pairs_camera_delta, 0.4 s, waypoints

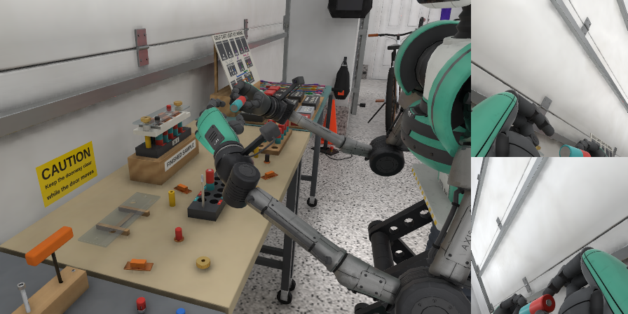R 14 -137 866, -26 37 -89, -79 -61 -3, 7, tips 15 32 124, 15 61 126, 6 45 63, -10 43 55, -22 42 51. L -12 -98 777, 27 -37 89, 78 62 2, 20, tips 15 -22 125, 15 -71 126, 6 -44 74, -10 -40 66, -21 -39 60. Base. Camera 1298, 0 -92 -38

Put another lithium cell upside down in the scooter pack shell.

R: position x=+0 y=+0 z=+0 rotation rx=+0.1 ry=+0.0 rz=+0.0 grip=-7 thumb thumb_x=+3 thumb_y=+29 thumb_z=-12 index index_x=+6 index_y=-29 index_z=-13 middle middle_x=+0 middle_y=+0 middle_z=+0 ring ring_x=+0 ring_y=+0 ring_z=+0 little little_x=+0 little_y=+0 little_z=+1 | L: position x=+8 y=-11 z=+34 rotation rx=+2.5 ry=+0.4 rz=-0.9 grip=+1 thumb thumb_x=+0 thumb_y=+0 thumb_z=+0 index index_x=-1 index_y=-1 index_z=+0 middle middle_x=+0 middle_y=+0 middle_z=+0 ring ring_x=+0 ring_y=+0 ring_z=+0 little little_x=+0 little_y=+0 little_z=+0
